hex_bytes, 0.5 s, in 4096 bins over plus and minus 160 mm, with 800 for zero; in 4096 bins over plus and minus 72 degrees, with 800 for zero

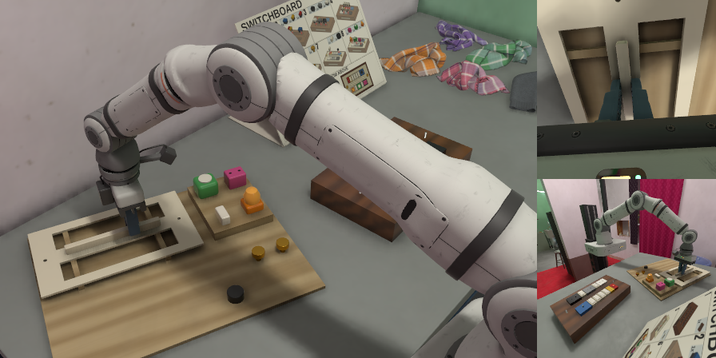R -266 746 800, 0 100 0, 43 0 -90, 12. Base. Camera 788, -1 62 78, 100 1 0

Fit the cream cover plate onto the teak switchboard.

8307F45DA800800800FFF800800800
